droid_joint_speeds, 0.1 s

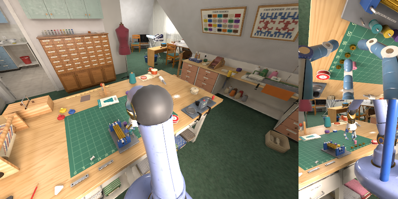R joints -3 14 -12 120 -6 37 0, 468 -83 144, 15 -14 -98, 99 -5 15, 40, tips 0 -28 146, 24 14 147, -24 14 147. Torso joints 590. Camera 14 106 749, 68 -42 -60, -52 -85 0

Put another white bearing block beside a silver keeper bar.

[-0.78, -0.02, -0.23, 0.12, -0.69, -0.08, 1.71, 0.72, 0.000, 0.000, 0.000, 0.000, 0.000, 0.000, 0.000, 0.000, 0.000, 0.000]
